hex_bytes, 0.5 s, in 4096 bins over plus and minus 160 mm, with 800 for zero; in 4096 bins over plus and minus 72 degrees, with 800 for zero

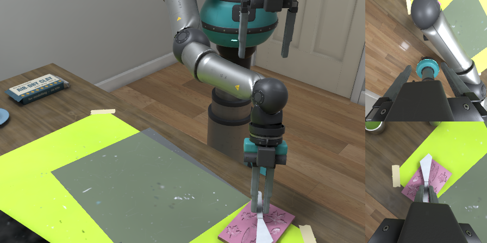R 160 596 599, -3 94 -34, -99 1 13, 12. L 172 346 803, 0 100 0, -100 0 -4, 80. Camera 643, 0 55 84, 100 0 0

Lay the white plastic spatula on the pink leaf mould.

79C7E391B7F77FD810E3D8007FF800800800800000
